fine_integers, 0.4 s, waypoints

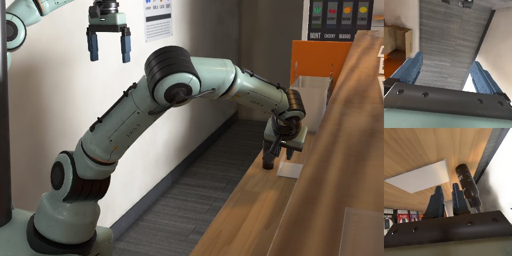R 310 -549 68, 67 13 -73, -1 99 16, 20. L 294 -47 298, 0 0 -100, 0 100 0, 94. Camera -799 -733 492, 88 35 -31, 37 -93 -1
30994,-54880,6795,621,23988,1988,2002,29388,-4716,29782,5,-31414,12,9400

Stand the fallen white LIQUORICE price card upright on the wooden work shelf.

31615,-54457,3692,647,23999,1935,2002,29371,-4695,29789,10,-31410,8,9400
